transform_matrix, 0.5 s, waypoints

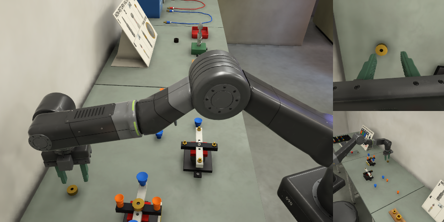R 744 -279 914, 1 1 -100, -98 20 0, 47. Base. Camera 656 263 1522, -25 -75 -61, -95 31 0
matrix: -0.197 -0.980 0.007 0.744 -0.980 0.197 0.012 -0.279 -0.013 -0.004 -1.000 0.914; gripper: 0.047
base: 0.000 0.000 0.000

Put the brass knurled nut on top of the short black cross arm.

matrix: -0.127 -0.992 -0.001 0.762 -0.992 0.127 0.003 -0.281 -0.003 0.001 -1.000 0.895
